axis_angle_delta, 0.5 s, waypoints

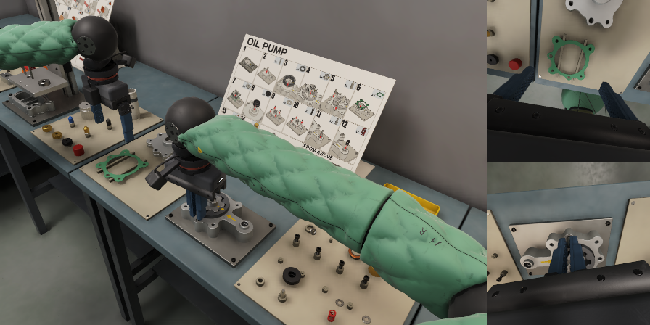R 617 27 844, 0 -1 -100, -16 99 -1, 7. L 640 329 908, -1 0 -100, 0 -100 0, 108. Base. Camera 251 -380 1388, 62 50 -61, 64 -77 3

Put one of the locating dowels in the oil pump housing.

right position: 0.0 0.0 -0.7; gripper: 0.0
left position: 0.0 0.0 0.0
base: 0.0 0.0 0.0
